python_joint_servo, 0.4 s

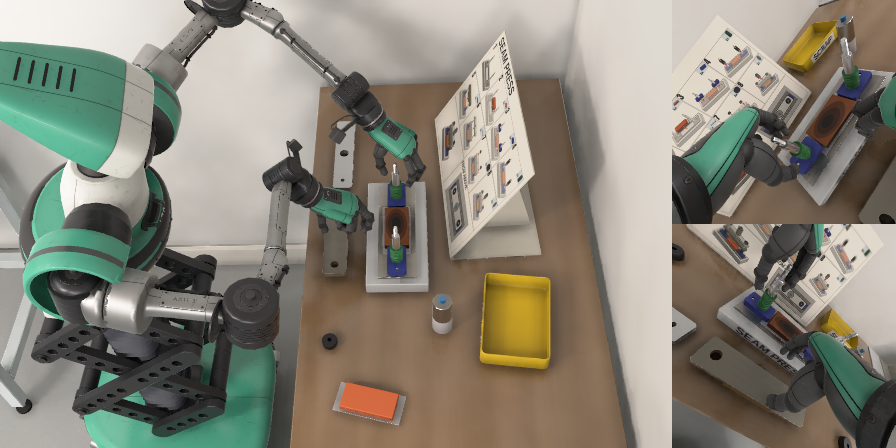R joints 93 11 -93 102 -135 86 -90, 472 101 865, 0 0 -100, 100 7 0, 68, tips 15 6 125, 24 89 126, 7 88 126, -10 41 61, -22 41 55. L joints -46 129 43 101 93 -33 24, 587 207 908, 0 0 -100, -91 42 0, 47, tips 15 -16 124, 24 -78 126, 6 -77 125, -10 -40 66, -22 -39 60. Torso joints 205. Base. Camera 627 -962 2227, -10 61 -78, 99 5 -9
right.servo_j([1.616, 0.196, -1.625, 1.787, -2.357, 1.507, -1.578])
right.gripper.move(0.068)
right.move_thumb(0.015, 0.006, 0.125)
right.move_index(0.024, 0.089, 0.126)
right.move_middle(0.007, 0.088, 0.126)
right.move_ring(-0.010, 0.041, 0.061)
right.move_little(-0.022, 0.041, 0.055)
left.servo_j([-0.803, 2.259, 0.757, 1.764, 1.621, -0.575, 0.416])
left.gripper.move(0.047)
left.move_thumb(0.015, -0.016, 0.124)
left.move_index(0.024, -0.078, 0.126)
left.move_middle(0.006, -0.077, 0.125)
left.move_ring(-0.010, -0.040, 0.066)
left.move_little(-0.022, -0.039, 0.060)
torso.move(0.205)
base.move(0.000, 0.000, 0.000)

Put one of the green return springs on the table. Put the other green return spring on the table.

right.servo_j([1.723, 0.353, -1.512, 1.738, -2.170, 1.352, -1.975])
right.gripper.move(0.067)
right.move_thumb(0.015, 0.005, 0.124)
right.move_index(0.023, 0.088, 0.126)
right.move_middle(0.006, 0.088, 0.126)
right.move_ring(-0.010, 0.039, 0.064)
right.move_little(-0.022, 0.040, 0.059)
left.servo_j([-0.863, 2.268, 0.764, 1.774, 1.538, -0.540, 0.480])
left.move_thumb(0.015, -0.015, 0.124)
left.move_middle(0.006, -0.078, 0.125)
left.move_ring(-0.011, -0.040, 0.066)
left.move_little(-0.021, -0.039, 0.060)
torso.move(0.206)
